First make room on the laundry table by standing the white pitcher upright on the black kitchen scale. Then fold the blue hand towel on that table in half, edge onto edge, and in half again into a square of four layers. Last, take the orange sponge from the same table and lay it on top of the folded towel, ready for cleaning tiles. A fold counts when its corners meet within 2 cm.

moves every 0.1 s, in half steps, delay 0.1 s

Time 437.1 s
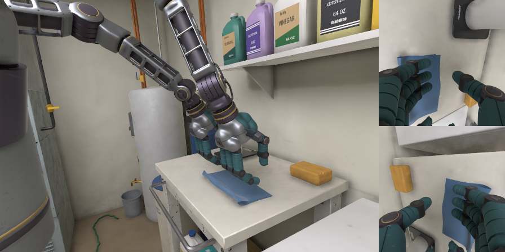C511 R557578435542588520420547462054t500457732i537540735m500540735r463540735e479398436 L536577485543588521579453538055t500543732i537460735m500460734r463460735e412430456

L466522471
L456528463e516488484
L456532463e514496486
L464530473500502503500e513506487
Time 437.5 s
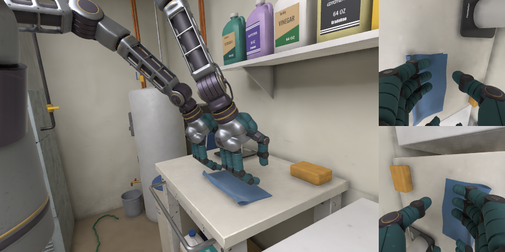C511 R557578435542588520420547462054t500457732i537540735m500540735r463540735e479398436 L530582480543588520579452538055t500543732i537460735m500460734r463460735e413427454

L471528480e511516491
L476522486e505516496
L476516486e503516500
L474512488e500508500
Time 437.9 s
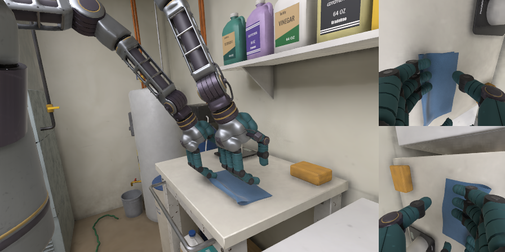C511 R557578435542588520420547462054t500457732i537540735m500540735r463540735e479399436 L524589476543588520580453537055t500543732i537460734m500460734r463460735e416426451

L473508486e497504503
L474508488e494510508
L479502491m500498501e494508508
L485498494e498502501
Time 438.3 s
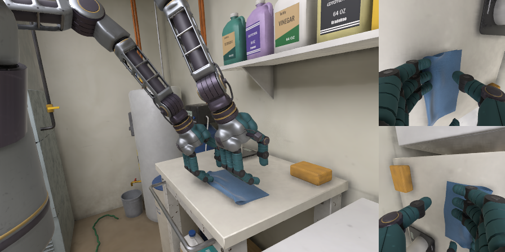C511 R557578435542588520420547462054t500457732i537540735m500540735r463540735e479399436 L520592474542588520580453537054t500543732i537460734m500461734r463460735e415426452

Le503504497
L493498495500500500500
hold
hold
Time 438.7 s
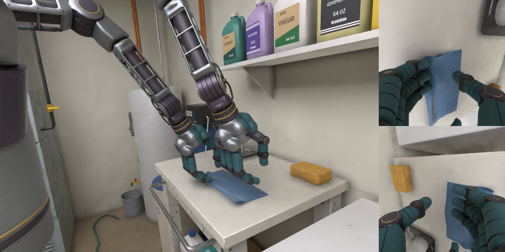C511 R557578435542588520420547462054t500457732i537540735m500540735r463540735e479399436 L518592474542589520580454538055t500543732i537460735m500460735r463460735e414426453

hold
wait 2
L497498497
hold
L496498498m500499500
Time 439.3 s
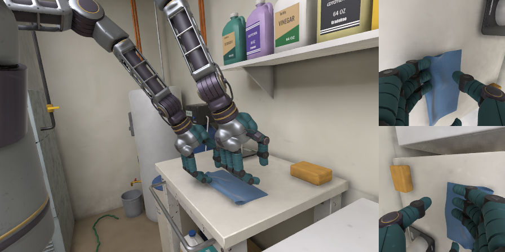C511 R557578435542588520420547462054t500457732i537540735m500540735r463540735e479399436 L519592474542589520580454537055t500543732i537460735m500460735r463460735e414426453

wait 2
Lm500498500
L496492498
L496484498
L499472498
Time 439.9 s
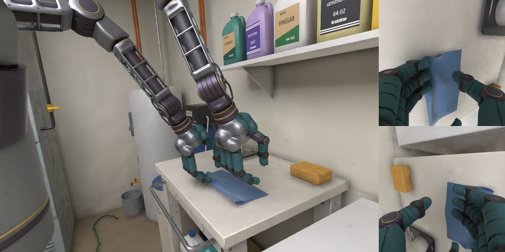C511 R557578435542588520420547462054t500457732i537540735m500540735r463540735e479399436 L519592474542589520580453537056t500543732i537460735m500459735r463460735e414426453

L500462500m500499500
L509456508m500501500
L529456522
L544462531
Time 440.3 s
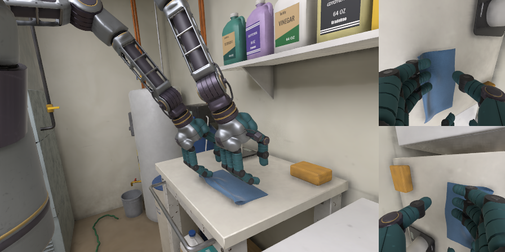C511 R557578435542588520420547462054t500457732i537540735m500540735r463540735e479398436 L522583477543588520580453537056t500543732i537460735m500459735r463460735e414420452

L547468531
L538474530
L528478524
L515486511
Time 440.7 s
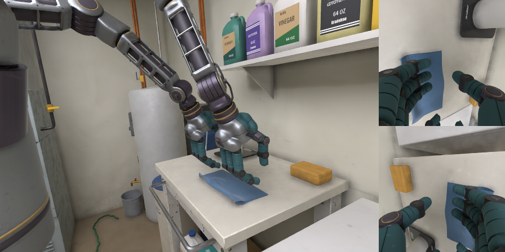C511 R557578435542588520420547462054t500457732i537540735m500540735r463540735e479399436 L531578482541589520581454538055t500543732i537460735m500459735r463460735e413424454

hold
hold
hold
hold
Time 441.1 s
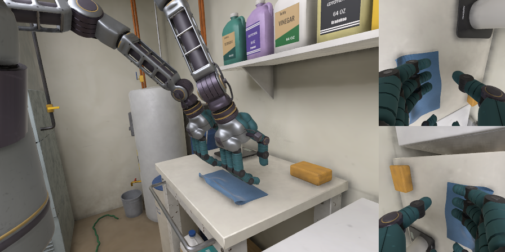C511 R557578435542588520420547462054t500457732i537540735m500540735r463540735e479398436 L532578483542588520580453537055t500543732i537460735m500459735r463460735e412426455

hold
Rt500498500i500502500m500502500r500502500 L482494507t500502500i500498500m500498500r500497500
R496496501t500492500i500508500m500508500r500508500 L466492518t500508500i500492500m500492500r500492500
R489496512498500504500t500487500i500513500m500513500r500513500 L443488538t500513500i500487500m500487500r500486500
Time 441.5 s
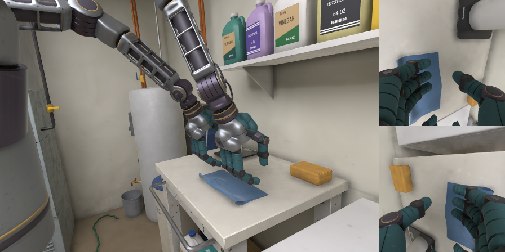C511 R557578435542588520420547462056t500457732i537541735m500541735r463541735e479399436 L530577485542588520580453537057t500544732i537459735m500459735r463459735e412425455

R479498531495500509500t500483500i500517500m500517500r500517500 L425486547t500517500i500483500m500483500r500483500
R468500555493500516500 L414484556t500519500i500482500m500482500r500482500
R458502577490500522500 L411486556t500520500i500481500m500482500r500482500e448476541
R454502588488500526500 L413490558500498500500t500520500i500481500m500482500r500481500e447482539
